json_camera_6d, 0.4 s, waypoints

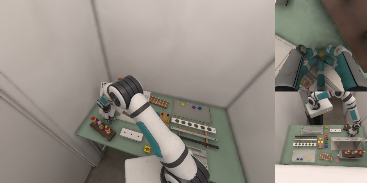R -224 230 953, 2 64 77, -82 -43 38, 25, tips 0 -21 146, 20 -6 147, 12 17 146, -12 16 146, -19 -6 146. Base. Camera 877, 0 -70 -72
{"arm": {"position": [-0.224, 0.230, 0.953], "rotation": [-0.571, 0.641, -0.514, -0.821, -0.427, 0.379], "gripper": 0.025, "thumb": [0.000, -0.021, 0.146], "index": [0.020, -0.006, 0.147], "middle": [0.012, 0.017, 0.146], "ring": [-0.012, 0.016, 0.146], "little": [-0.019, -0.006, 0.146]}, "base": [0.000, 0.000, 0.000]}

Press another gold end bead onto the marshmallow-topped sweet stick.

{"arm": {"position": [-0.224, 0.241, 0.963], "rotation": [-0.571, 0.640, -0.514, -0.821, -0.427, 0.379], "gripper": 0.025, "thumb": [0.000, -0.021, 0.146], "index": [0.020, -0.007, 0.146], "middle": [0.013, 0.017, 0.146], "ring": [-0.012, 0.016, 0.146], "little": [-0.020, -0.006, 0.146]}, "base": [0.000, 0.000, 0.000]}
